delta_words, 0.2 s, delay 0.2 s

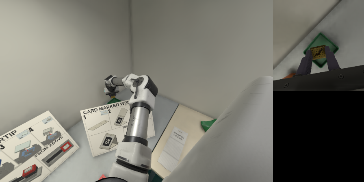R -214 581 657, -14 92 36, 93 0 36, 31. Base. Head -36 39. Camera 688, 0 63 78, 100 0 0

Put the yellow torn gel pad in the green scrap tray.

R down 41 tipaway 1 close 8 B500500500
